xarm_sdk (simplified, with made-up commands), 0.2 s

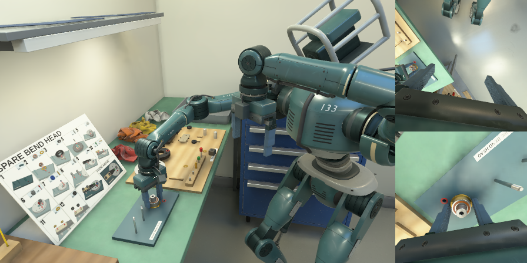R 601 -236 31, 0 1 -100, 95 32 0, 48. L 414 47 327, 0 0 -100, 0 100 0, 110. Base. Camera 853 519 662, -46 -78 -43, -85 52 -4
right.set_servo_cartesian([601.4, -235.7, 30.6, 179.7, -0.4, 108.4])
right.set_gripper_position(371)
left.set_servo_cartesian([414.2, 46.5, 327.5, -180.0, 0.0, -179.9])
left.set_gripper_position(850)
base.move(0.0, 0.0, 0.0)

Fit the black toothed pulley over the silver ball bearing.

right.set_servo_cartesian([600.9, -236.9, 70.0, 179.7, -0.4, 108.4])
